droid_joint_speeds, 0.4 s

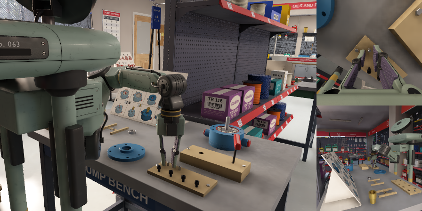R joints -45 108 65 140 -120 -91 38, 457 -146 36, 1 0 -100, 67 -74 1, 20. Torso joints 594. Base. Camera -161 -561 399, 78 58 -24, 61 -79 3

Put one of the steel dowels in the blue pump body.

[0.00, -0.01, 0.03, 0.01, 0.02, 0.01, 0.00, 0.85, 0.000, 0.000, 0.000, 0.000]
